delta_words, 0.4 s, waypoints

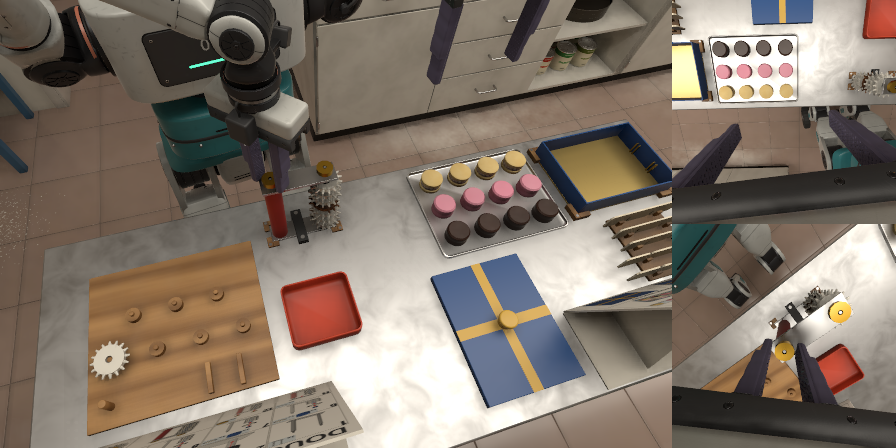R -92 518 393, 0 100 0, 88 0 -48, 35. L 217 392 519, 0 100 0, -92 0 -39, 128. Base. Camera 1573, 2 86 51, 100 -2 0

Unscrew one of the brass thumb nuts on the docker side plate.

R left 1 away 1 cw 22 close 17 L right 0 B500500500
